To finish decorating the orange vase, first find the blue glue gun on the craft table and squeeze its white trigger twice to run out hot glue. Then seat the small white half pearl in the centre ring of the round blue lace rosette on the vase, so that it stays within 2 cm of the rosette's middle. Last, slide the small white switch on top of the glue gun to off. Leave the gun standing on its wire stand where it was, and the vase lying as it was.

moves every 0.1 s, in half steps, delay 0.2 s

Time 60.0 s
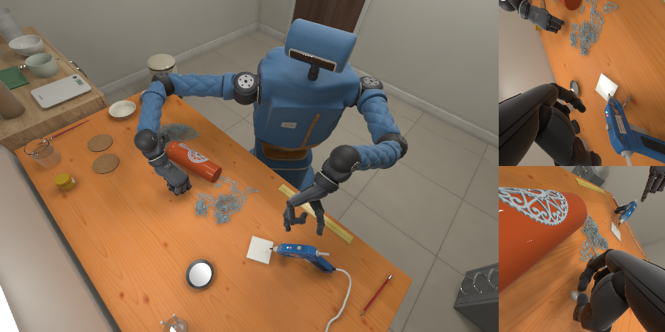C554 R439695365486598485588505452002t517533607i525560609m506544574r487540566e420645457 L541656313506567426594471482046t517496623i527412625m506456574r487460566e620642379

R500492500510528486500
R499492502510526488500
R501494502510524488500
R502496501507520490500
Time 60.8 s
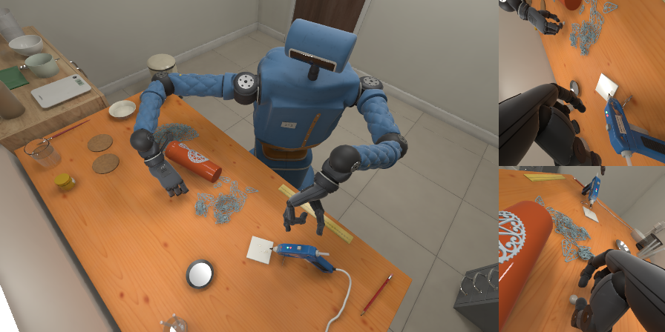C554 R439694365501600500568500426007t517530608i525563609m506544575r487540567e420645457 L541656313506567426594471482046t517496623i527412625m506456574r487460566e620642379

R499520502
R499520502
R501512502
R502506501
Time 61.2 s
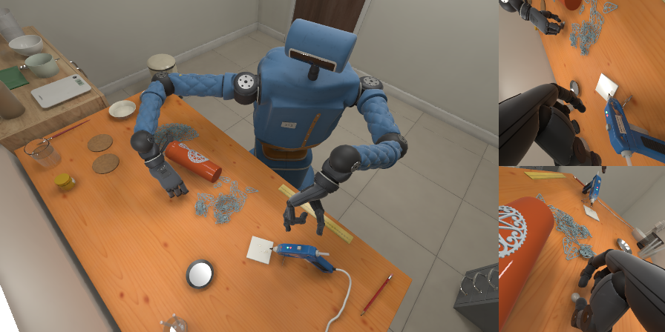C554 R439698365500600500568500427007t517530608i525563609m506544575r487540567e420645457 L541656313506567426594471482046t517496623i527412625m506456574r487460566e620642379

R501502502
hold
hold
hold
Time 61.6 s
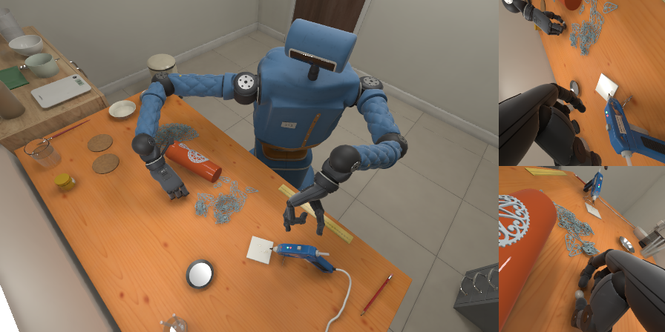C554 R439699365500600500568500427007t517530608i525563609m506544575r487540567e420645457 L541656313506567426594471482046t517496623i527412625m506456574r487460566e620642379

Rt500506500i500495500
R502498501
Ri500495500
Rt500498500i500499500
Rt501501498i500497498m500500499r500500499
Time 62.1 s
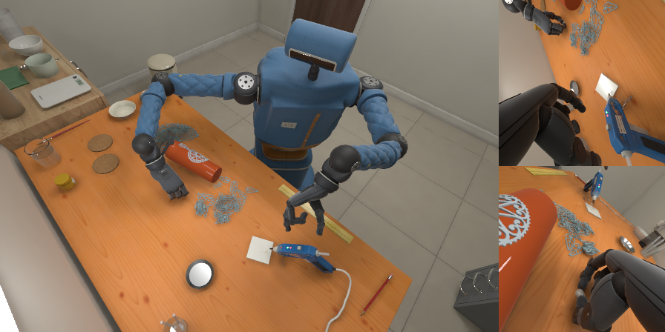C554 R439699365500600500568500427002t517533608i525559610m506544575r487540567e420645457 L541656313506567426594471482046t517496623i527412625m506456574r487460566e620642379

Rt501504497i500495496m500500497r500500497
Rt501506497i500494496
Rm500500497r500500497
Rt501507497i500493497m500500497r500500497
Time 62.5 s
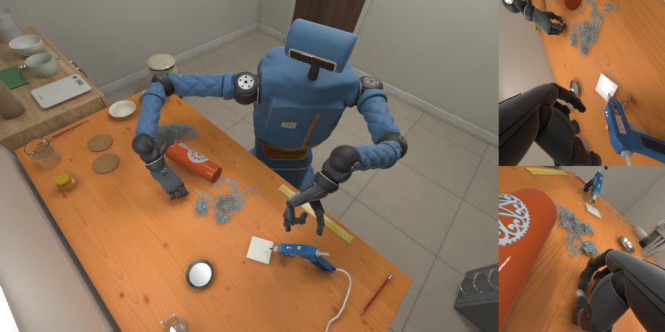C554 R439699365500600500568500427002t517533607i525558609m506544572r487540564e420645457 L541656313506567426594471482046t517496623i527412625m506456574r487460566e620642379

Rm500500497r500500497
Rm500500497r500500497
R501494502
R501490502m500500497r500501497
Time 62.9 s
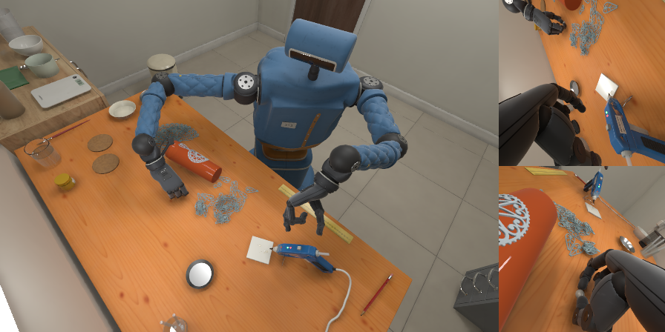C554 R439699365500600500568500427002t517533607i525558609m506544568r487540560e420645457 L541656313506567426594471482046t517496623i527412625m506456574r487460566e620642379

R501486502
R501482502m500500497r500501498
R502484501
hold
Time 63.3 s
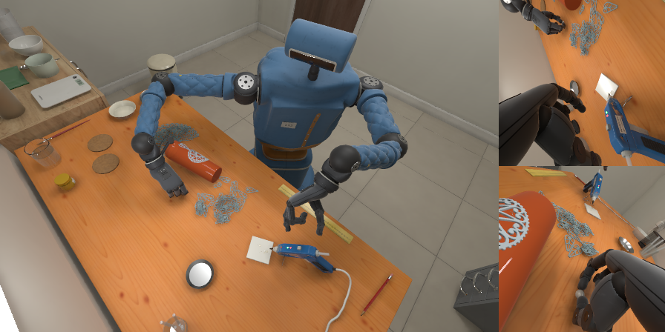C554 R439697365500600500568500427002t517533607i525558609m506544565r487541557e420645457 L541656313506567426594471482046t517496623i527412625m506456574r487460566e620642379

Rm500501499r500501499
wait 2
R503490505
R504482507
R506474510
